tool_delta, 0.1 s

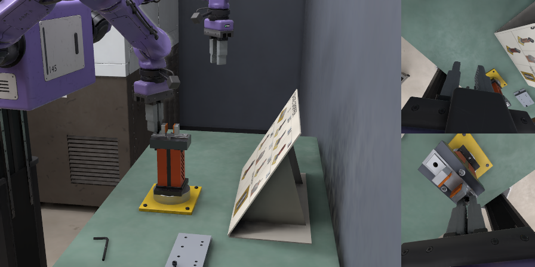R -119 386 1239, 0 100 0, -65 0 -76, 8. L 55 262 1531, 0 100 0, 50 0 -87, 28. Base. Camera 593, 0 31 95, 100 0 0

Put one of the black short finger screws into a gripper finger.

R500497500500500526492 L500500500 B500500500
